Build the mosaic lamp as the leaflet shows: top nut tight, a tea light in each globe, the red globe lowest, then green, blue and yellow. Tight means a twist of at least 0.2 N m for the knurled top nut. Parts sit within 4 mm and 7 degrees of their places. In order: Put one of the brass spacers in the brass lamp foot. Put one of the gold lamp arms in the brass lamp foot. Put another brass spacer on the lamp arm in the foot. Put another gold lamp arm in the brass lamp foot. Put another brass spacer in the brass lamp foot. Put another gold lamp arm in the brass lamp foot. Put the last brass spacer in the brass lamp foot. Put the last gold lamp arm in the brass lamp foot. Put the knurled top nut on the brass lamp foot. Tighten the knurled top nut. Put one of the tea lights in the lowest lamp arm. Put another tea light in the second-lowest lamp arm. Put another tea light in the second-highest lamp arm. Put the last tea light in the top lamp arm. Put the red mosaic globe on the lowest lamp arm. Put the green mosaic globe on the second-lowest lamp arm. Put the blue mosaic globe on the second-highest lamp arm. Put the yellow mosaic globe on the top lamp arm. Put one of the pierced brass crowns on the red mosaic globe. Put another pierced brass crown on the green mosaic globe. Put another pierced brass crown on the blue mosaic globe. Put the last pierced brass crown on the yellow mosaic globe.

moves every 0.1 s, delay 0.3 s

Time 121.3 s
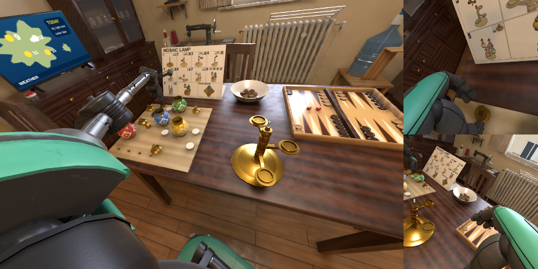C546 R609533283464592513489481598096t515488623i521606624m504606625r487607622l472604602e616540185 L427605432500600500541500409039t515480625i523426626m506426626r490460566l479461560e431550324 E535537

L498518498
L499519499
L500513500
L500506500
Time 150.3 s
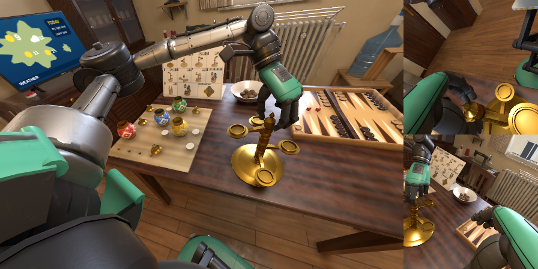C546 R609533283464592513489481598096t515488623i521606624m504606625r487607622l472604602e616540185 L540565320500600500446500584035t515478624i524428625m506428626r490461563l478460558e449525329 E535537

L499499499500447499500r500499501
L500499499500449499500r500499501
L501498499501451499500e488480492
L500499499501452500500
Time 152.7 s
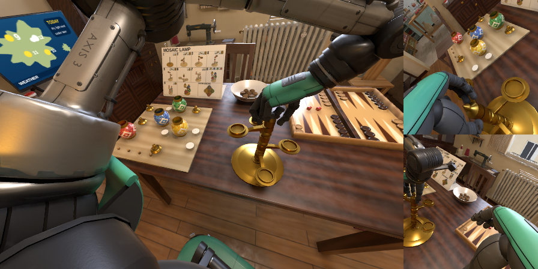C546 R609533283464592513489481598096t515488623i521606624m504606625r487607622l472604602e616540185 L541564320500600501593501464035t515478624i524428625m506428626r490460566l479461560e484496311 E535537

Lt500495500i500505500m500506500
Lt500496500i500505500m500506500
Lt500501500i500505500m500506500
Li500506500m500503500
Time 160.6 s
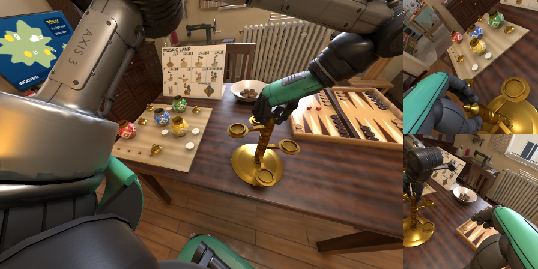C546 R609533283464592513489481598096t515488623i521606624m504606625r487607622l472604602e616540185 L541564320500600500593500464021t515473624i524437626m506437626r490460566l479461559e484495310 E535537

L500500500500539500500t502484496i499509498m499508497r500500497l501499498e483489501
L500499500500552500500l500500498
L500499500501556500500r500500497l500500498
L500500500500557500500l500500498e458493509
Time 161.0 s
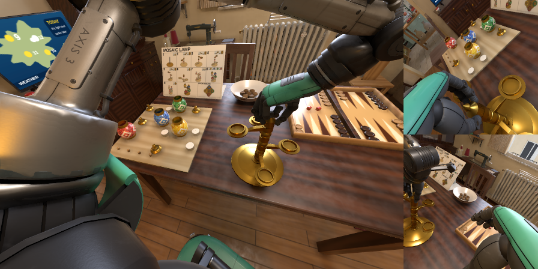C546 R609533283464592513489481598096t515488623i521606624m504606625r487607622l472604602e616540185 L541564320500600500586500448019t515471624i523437625m506437625r490460562l479461556e483494310 E535537

L500500500500557500500r500499497l500499498
L500500500500557500500e448505512
L500500500500557500500
L499500500500557500500t500484495r499499499l500499499e445521513
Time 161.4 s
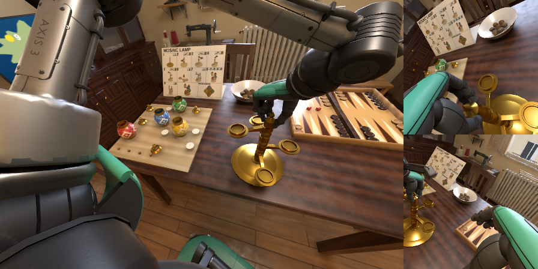C546 R609533283464592513489481598096t515488623i521606624m504606625r487607622l472604602e616540185 L541564320500600500520500402018t516471624i524437626m505438625r491460559l479460553e469490313 E535537

L499500500500557500500
L499500500499553500500e457527508
L500500500499549499500r500499499l500499499
L500500501499546499500
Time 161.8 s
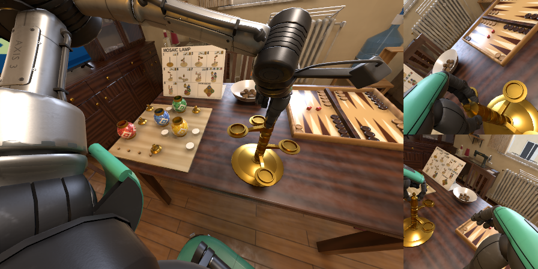C546 R609533283464592513489481598096t515488623i521606624m504606625r487607622l472604602e616540185 L541564320499600500440500420018t516471624i524437626m505438625r490459557l478459552e447495318 E535537

L500500501500544500500
L500500500500544500500e500532511
L500500501499547500500e508541515
L500500501499551500500
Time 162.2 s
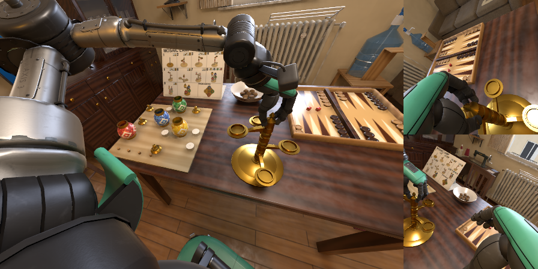C546 R609533283464592513489481598096t515488623i521606624m504606625r487607622l472604602e616540185 L541565320500600500402500479018t516471624i524437626m505438625r490458556l478458551e434507321 E535537

L500500501499554501500
L500499500499556501500
L500499500498545500500
L500499500498523500500
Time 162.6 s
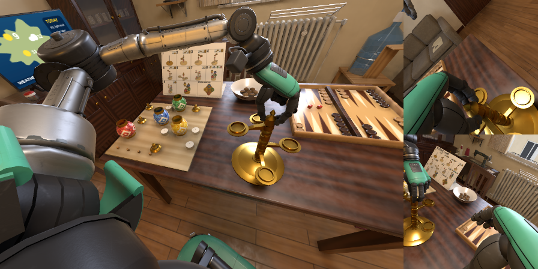C546 R609532282464592513489481598096t515488623i521606624m504606625r487607622l472604602e616540185 L540563320500600501412500547018t516471624i524437626m505438625r490458556l478458551e436519326 E535537

L500499500499507501500t498485496i498510497m501506498r500499500
hold
hold
Lt499493498i499505499m500503499
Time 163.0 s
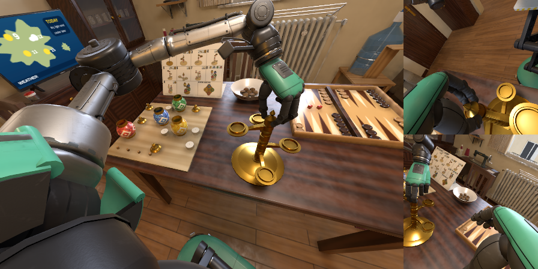C546 R609532282464592513489481598096t515488623i521606624m504606625r487607622l472604602e616540185 L540563320501600500446501584018t516471624i524437626m505438625r490458556l478458551e448524329 E535537

Lt501500500i501500500m499500500
Lt501501500i500499500m499499500r500501500
Lt500501500i500498500m500499500
Lt500502500i499498500m500498500
Lt500503500i500498500m500498500
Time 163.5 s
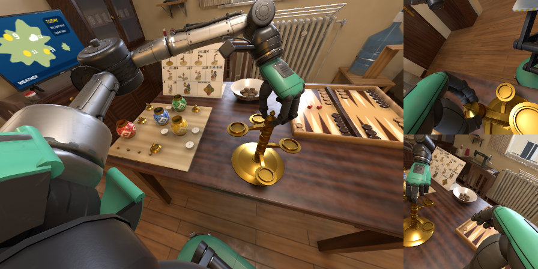C546 R609532282464592513489481598096t515488623i521606624m504606625r487607622l472604602e616540185 L540563320500600500446500584021t516472624i525436626m506437626r490457556l478458551e449524329 E535537

Lt499506500i500493500m500493500r500501503l500502503
Lt499504500r500501504l500501503
Li500496499r500503504l501502505
Li500500499r500501506l500501503
Ll500500503
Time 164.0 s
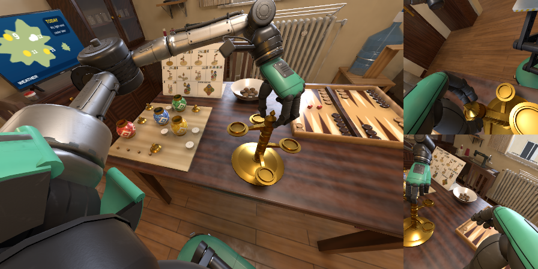C546 R609532282464592513489481598096t515488623i521606624m504606625r487607622l472604602e616540185 L540563320500600500446500584031t516477624i524430626m506431626r490459558l478459552e449524329 E535537

Ll500500503
Lr500500502l501500502
L500501500
L500501500501487500500l500500501e488496498
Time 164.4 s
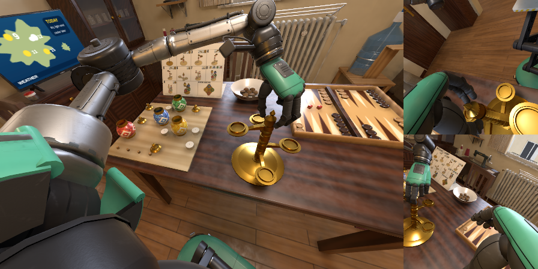C546 R609532282464592513489481598096t515488623i521606624m504606625r487607622l472604602e616540185 L540563320500600500446500584035t515478624i524428625m506429626r490460564l478460557e449524329 E535537

L500501500501465500500
L498499500500450500500l500501501e460488492
L498500499500447500500
L500499499500448499500
L501500499500450499500
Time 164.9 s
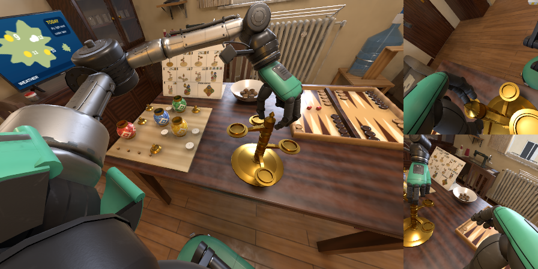C546 R609533283464592514489481598096t515488623i521606624m504606625r487607622l472604602e616540185 L541564321499600501428499570035t515478624i524428625m506428626r490460566l478460559e444523328 E535537

L500499500500451499500e493481493
L500499500501451499500
L500499499501451500500
L500499500501448500500e528477499
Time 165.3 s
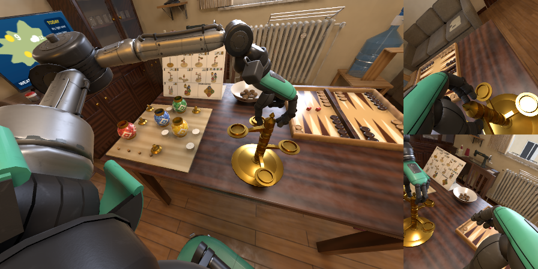C546 R609533283464592513489481598096t515488623i521606624m504606625r487607622l472604602e616540185 L541565320499600500400499502035t515478624i524428625m506428626r490460566l478461559e433518325 E535537

L500499500501445500500
L501499501501443500500e550475496
L501499501501442501500
L500499500501442501500e558483490
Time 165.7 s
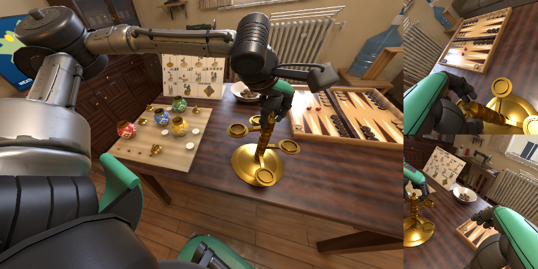C546 R609533283464592513489481598096t515488623i521606624m504606625r487607622l472604602e616540185 L541565320500600499424499435035t515478624i524428625m506428626r490460566l478461559e439509324 E535537

L500500499500442501500
L500500499500443501500e551486482
L499500499500443502500e547475471
L499498500500442501500e541479471
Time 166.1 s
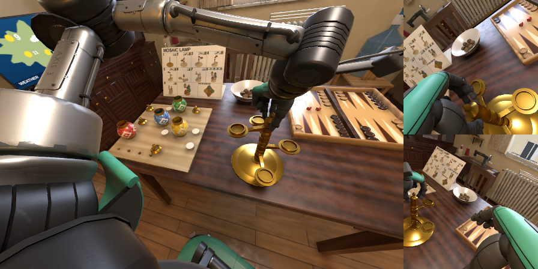C546 R609533283464592513489481598096t515488623i521606624m504606625r487607622l472604602e616540185 L541565320501600499497499400035t515478624i524428625m506428626r490460566l478461559e460501322 E535537

L500498500500442501500
L500499500500457501500
L499500500500480501500
hold
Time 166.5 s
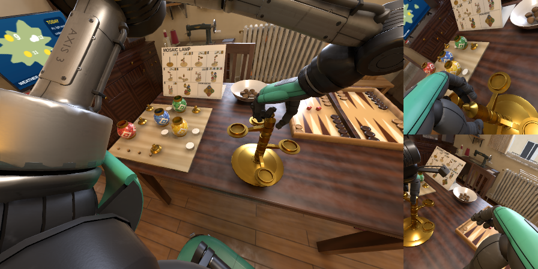C546 R609533283464592513489481598096t515488623i521606624m504606625r487607622l472604602e616540185 L541565320501600500573499431035t515478624i524428625m506428626r490460566l478461559e478494312 E535537

hold
hold
hold
Lt500497500i500503500m500504499
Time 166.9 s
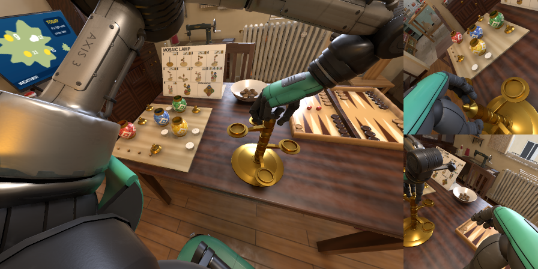C546 R609533283464592513489481598096t515488623i521606624m504606625r487607622l472604602e616540185 L541564320500600500593500464035t515478624i524428625m506428626r490460566l478461559e484496311 E535537

Lt500495500i500504500m500506499
Li500504500m500505500
L500499500t500496500i500504500m500504500
Lt500496500i500504500m500504500
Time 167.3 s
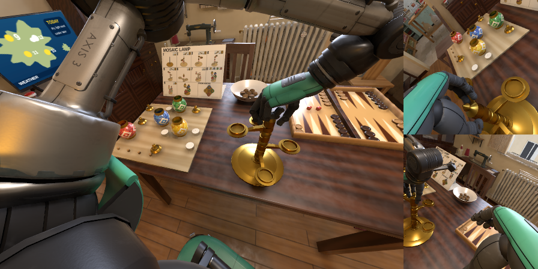C546 R609533283464592513489481598096t515488623i521606624m504606625r487607622l472604602e616540185 L541564320500600500593500464031t515476624i524430625m506431625r490460566l478461559e484496311 E535537

Lt500499500i500504500m500505500
L500500500t500501500i500504500m501500500
Li500505500
Lt500494499i499501500m500503499
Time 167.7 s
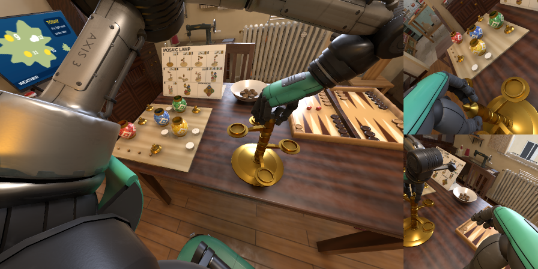C546 R609533283464592513489481598096t515488623i521606624m504606625r487607622l472604602e616540185 L541564320500600500593500464022t515472625i524435625m506436625r490460566l478461559e484496311 E535537

Lt501488497i499504498m499506498r500499498l501499498
L500500500500505500500t501486497i498505498m499507498r500500497
L500500500500526500500t501488497i499506498m500507498l501500497e488491500
L500499500500546500500r500500497l500500498
L499499500500555500500r500500497l500500498e469487505
L500500500500557500500t500487496i499506498m500507497r500500497l500500498
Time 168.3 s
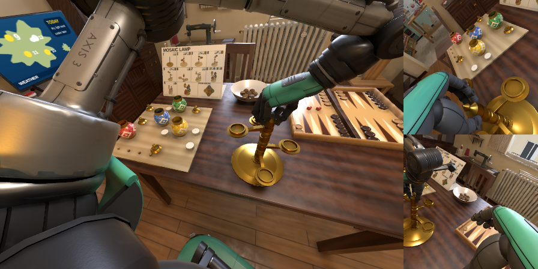C546 R609533283464592513489481598096t515488623i521606624m504606625r487607622l472604602e616540185 L541564320500600500592500461019t515471624i524437625m506437625r490460564l479460558e484496311 E535537

L500500500500557500500t500485496i499507498m500508497r500500497l500499498e456495510
L500499500500557500500t499483495i499508498l500499498
L500499500500557500500r499499498l500499498e446508512
L500499500499557500500i498507498r499499498l500499498
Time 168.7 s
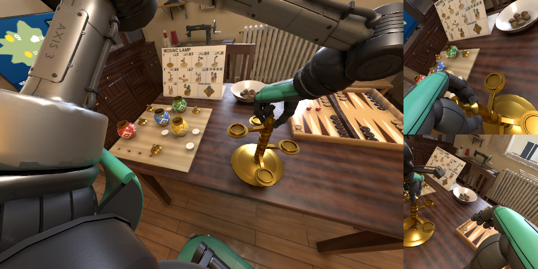C546 R609533283464592514489481598096t515488623i521606624m504606625r487607622l472604602e616540185 L541565320500600500542500409019t516471624i524438625m506437625r491460560l479460555e472492313 E535537

L500499500499556500500m500509496l500499498e445523511
L499499500500555499500
L499499500500552499500r500498499e461527506
L499499500499548500500
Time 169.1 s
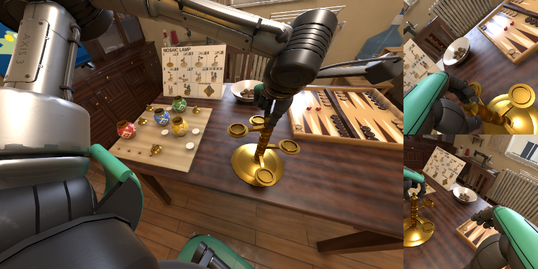C546 R609533283464592513489481598096t515488623i521606624m504606625r487607622l472604602e616540185 L541565320499600500460500408018t515471624i524438625m506437625r490459558l478459552e451495318 E535537

L500499500499546500500
L500499500499545499500e493530509
L500499500499546500500e502540514
L500499500499549500500
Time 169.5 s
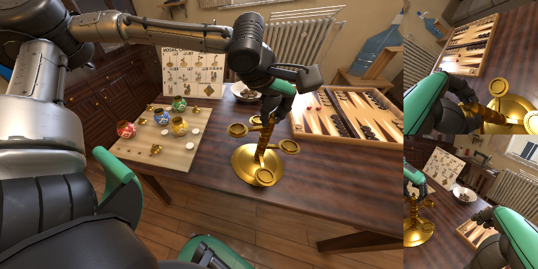C546 R609533283464592513489481598096t515488623i521606624m504606625r487607622l472604602e616540185 L541565320499600501408499462018t515471624i524438625m506437625r490458556l478458551e434505321 E535537

L499500501499553500500
L500499500499556500500
L500499500499553501500
L500499500499534500500
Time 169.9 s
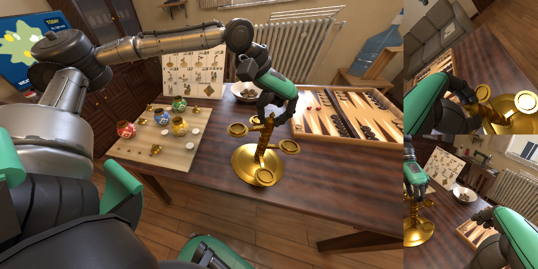C546 R609533283464592513489481598096t515488623i521606624m504606625r487607622l472604602e616540185 L541565320500600501404499528018t515471624i524437625m506437625r490457556l478458551e435519326 E535537

L500499500499514500500
L499499500500503501500
Lt498484495
L500499500t498488496i499506498m500507497
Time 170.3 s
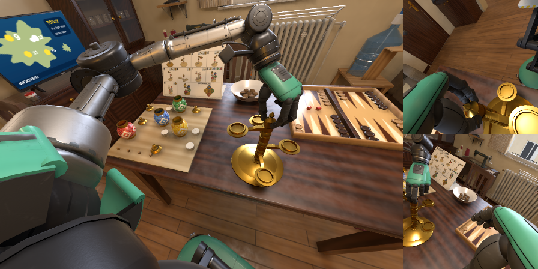C546 R609533283464592513489481598096t515488623i521606624m504606625r487607622l472604602e616540185 L540565320501600500444501583018t516470624i524437625m506438625r490457556l478458551e448525329 E535537

Lt500496499i500502499m500502499
Lt501500500i500499500m500499500
Lt500501500i500499500m500499500
Lt500502500i499498500m500499500
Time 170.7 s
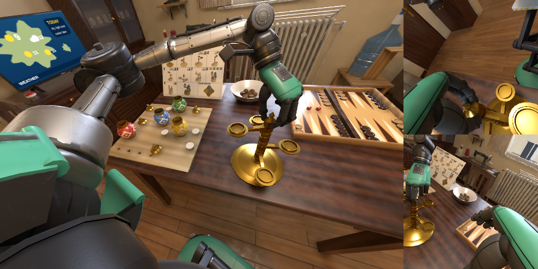C546 R609533283464592513489481598096t515488623i521606624m504606625r487607622l472604602e616540185 L541565320500600500446500584019t516471624i524437625m506437625r490457556l478458551e449525329 E535537

Lt500502500i499498500m500498500
Lt500505500i500494500m500494500r500501501l500501501
Lt499506500i500494500m500492500r500501504l500500503
Lt499504500m500495500l500501504
Lr500501507l501503504
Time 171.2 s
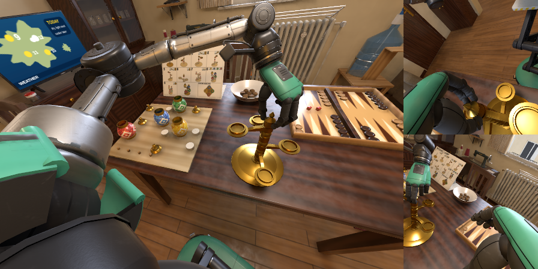C546 R609533283464592513489481598096t515488623i521606624m504606625r487607622l472604602e616540185 L541564321500600500446500584025t516474624i524433625m506434626r490457556l478458551e450525329 E535537

L500500499500496500500l501502504
L500500500500477500500r500501504l501501504
L499500500501456500500r500500502l500500502e463490494
L498499500500447500500l500500502
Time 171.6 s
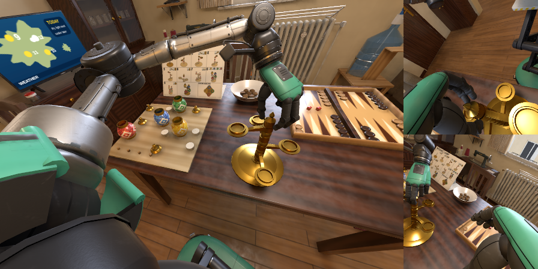C546 R609533283464592513489481598096t515488623i521606624m504606625r487607622l472604602e616540185 L541564320500600500446500584035t515478624i524428625m506428626r490459563l478461556e450525329 E535537

L498498499500447499500l500500501
L500499499500449499500
L501499499500451499500e487481492
L501499500500451499500
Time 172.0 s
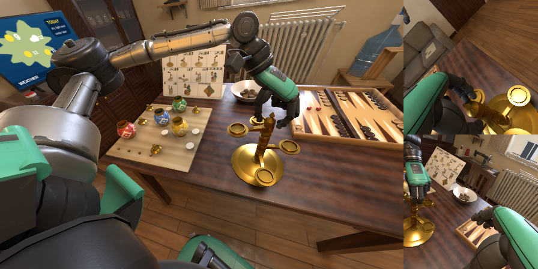C546 R609533283464592513489481598096t515488623i521606624m504606625r487607622l472604602e616540185 L541565320499600500407499538036t515478624i524428625m506428626r490460566l479461559e438522327 E535537

L500499500501451500500
L500499500501450500500
L500499500501447500500e535476499
L501499500501444500500
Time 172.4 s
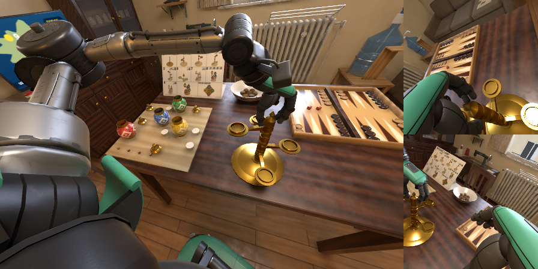C546 R609533283464592513489481598096t515488623i521606624m504606625r487607622l472604602e616540185 L540564320500600499406499467036t515479624i524428625m506428626r490460566l478461560e432515324 E535537

L501498500501442501500e554475495
L500500500501442501500
L500499500501442501500e556487490
L500500500500443501500e553485484
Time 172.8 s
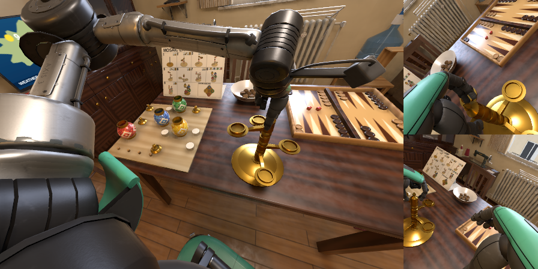C546 R609533283464592513489481598096t515488623i521606624m504606625r487607622l472604602e616540185 L541565320501600499456499410036t515479624i524428625m506428626r490460566l479461560e445506324 E535537

L500500500500443502500e549475474
L500499499500448502500e542476472
L500497499501468501500
hold
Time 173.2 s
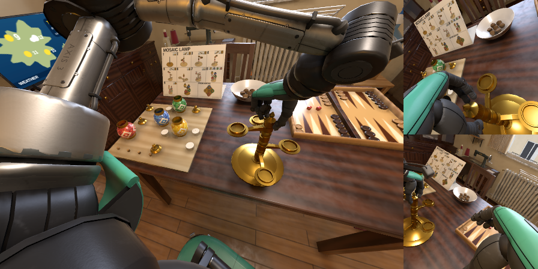C546 R609533283464592513489482598096t515488623i521606624m504606625r487607622l472604602e616540185 L541565320501600499538499407036t515479624i524428625m506428626r490460566l479461560e467499319 E535537

L499500500500498500500
hold
hold
Lt500496500i500504500m500504500
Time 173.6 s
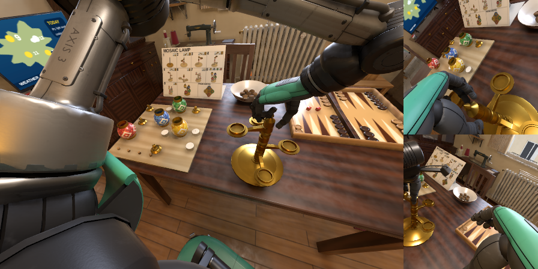C546 R609533283464592513489481598096t515488623i521606624m504606625r487607622l472604602e616540185 L541565320500600500570500429036t515479624i524428625m506428626r490460566l479461560e478494312 E535537

Lt500495500i500505500m500506500
Lt500495500i500505500m500506500
Lt500496500i500505500m500506500
Lt500496500i500505500m500506500
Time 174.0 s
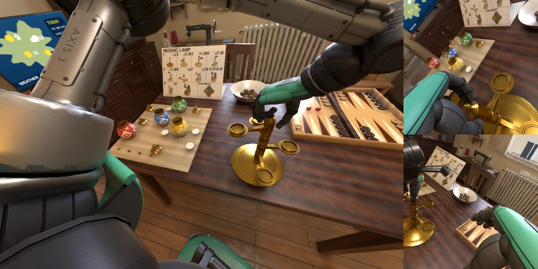C546 R609533283464592513489481598096t515488623i521606624m504606625r487607622l472604602e616540185 L541565320500600500571500429031t515476624i524430625m506430626r490460566l479461560e478494312 E535537

Lt500501500i500505500m500506500
Lt500499499i500501499m500502499
L500500500t500492498i499503499m500504498r500500499l500500499
Lt501484496i499506498m500506497r500500497l501500497
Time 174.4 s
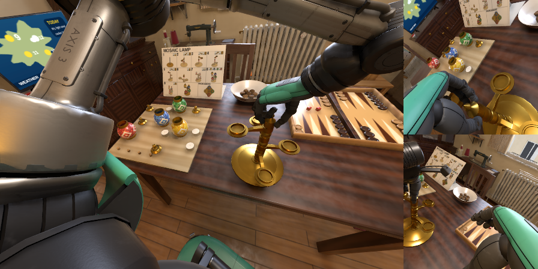C546 R609533283464592513489481598096t515488623i521606624m504606625r487607622l472604602e616540185 L541565320500600500570500429021t515473625i524436626m506437626r490460566l479461560e478494312 E535537

Lt501481495i499508498m500508497
L500499500500505500500t502483495m499508496r500500497l501499497
L500499501500525500500i499509497m499509496r500500497e484494502
L500499501500546500500l501499498
L500499500500556500500t501483495m500508497r500500497l500500498e457496510
